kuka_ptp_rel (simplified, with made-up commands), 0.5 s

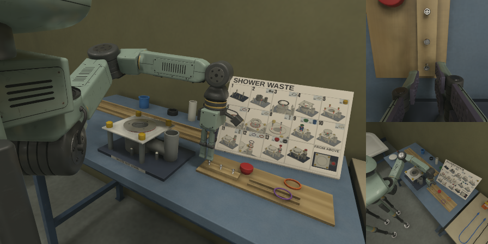R joints -36 109 82 116 69 89 9, 607 -179 916, 0 0 -100, -100 0 0, 23. Torso joints 619. Base. Camera 40 -398 1252, 81 46 -37, 52 -85 7

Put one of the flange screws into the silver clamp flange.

PTP_REL {A1 0.05, A2 -0.46, A3 0.93, A4 0.40, A5 0.82, A6 -0.70, A7 -0.16}
